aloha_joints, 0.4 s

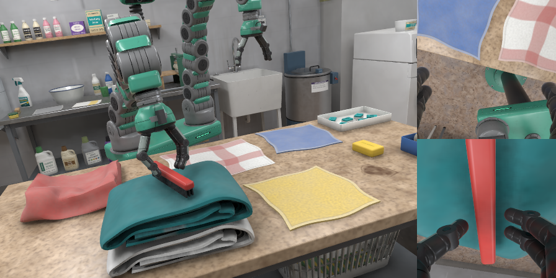R joints 1 18 11 4 -9 31 -109, 779 -458 184, 23 -2 -97, 8 100 0, 41, tips 0 -30 145, 12 28 147, -12 28 147. L joints -2 4 -2 16 4 35 81, 508 167 337, 0 0 -100, -22 -98 0, 126, tips 0 73 146, 12 -72 147, -12 -72 147. Camera 1372 -803 474, -74 59 -33, 65 75 -12
[-0.035, 0.064, -0.037, 0.280, 0.074, 0.611, 1.416, 1.00, 0.000, 0.073, 0.146, 0.012, -0.072, 0.147, -0.012, -0.072, 0.147, 0.019, 0.318, 0.200, 0.069, -0.161, 0.549, -1.894, 0.32, 0.000, -0.030, 0.145, 0.012, 0.028, 0.147, -0.012, 0.028, 0.147]

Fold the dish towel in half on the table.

[-0.095, 0.068, -0.023, 0.305, 0.044, 0.572, 1.207, 0.76, 0.000, 0.058, 0.146, 0.012, -0.053, 0.147, -0.012, -0.053, 0.147, 0.003, 0.271, 0.188, 0.105, -0.236, 0.550, -1.684, 0.51, 0.000, -0.041, 0.145, 0.012, 0.040, 0.147, -0.012, 0.040, 0.147]
